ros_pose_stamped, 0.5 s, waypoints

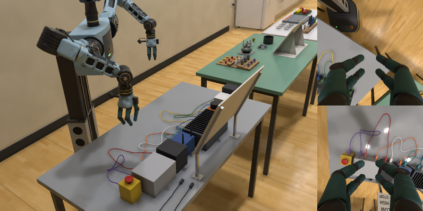R 267 -418 304, 0 0 -100, 34 94 0, 23, tips 18 -19 131, 19 19 131, -19 20 131, -19 -19 131. L 298 417 282, 0 0 -100, -1 100 0, 25, tips 18 20 131, 19 -21 131, -19 -20 131, -19 21 131. Base. Camera 521 -1609 1051, -9 87 -49, 100 7 -6
right_pose: {position: {x: 0.2672, y: -0.4177, z: 0.3036}, orientation: {x: 0.175, y: 0.985, z: 0.000, w: 0.001}}
right_gripper: {position: 0.0227}
right_thumb: {thumb_x: 0.0183, thumb_y: -0.0195, thumb_z: 0.1309}
right_index: {index_x: 0.0186, index_y: 0.0195, index_z: 0.1308}
right_middle: {middle_x: -0.0186, middle_y: 0.0199, middle_z: 0.1312}
right_ring: {ring_x: -0.0186, ring_y: -0.0193, ring_z: 0.1311}
left_pose: {position: {x: 0.2983, y: 0.4168, z: 0.2821}, orientation: {x: -0.003, y: 1.000, z: 0.000, w: 0.002}}
left_gripper: {position: 0.0249}
left_thumb: {thumb_x: 0.0184, thumb_y: 0.0204, thumb_z: 0.1313}
left_index: {index_x: 0.0186, index_y: -0.0207, index_z: 0.1310}
left_middle: {middle_x: -0.0186, middle_y: -0.0205, middle_z: 0.1311}
left_ring: {ring_x: -0.0186, ring_y: 0.0207, ring_z: 0.1309}
base: {forward: 0.0000, left: 0.0000, turn_left: 0.000}

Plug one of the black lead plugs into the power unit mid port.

right_pose: {position: {x: 0.2673, y: -0.4164, z: 0.3041}, orientation: {x: 0.175, y: 0.985, z: 0.000, w: 0.001}}
right_gripper: {position: 0.0237}
right_thumb: {thumb_x: 0.0182, thumb_y: -0.0199, thumb_z: 0.1309}
right_index: {index_x: 0.0186, index_y: 0.0196, index_z: 0.1304}
right_middle: {middle_x: -0.0186, middle_y: 0.0198, middle_z: 0.1308}
right_ring: {ring_x: -0.0186, ring_y: -0.0200, ring_z: 0.1307}
left_pose: {position: {x: 0.2989, y: 0.4184, z: 0.2813}, orientation: {x: -0.003, y: 1.000, z: 0.000, w: 0.001}}
left_thumb: {thumb_x: 0.0184, thumb_y: 0.0191, thumb_z: 0.1310}
left_index: {index_x: 0.0186, index_y: -0.0192, index_z: 0.1307}
base: {forward: -0.0054, left: -0.0259, turn_left: 0.116}
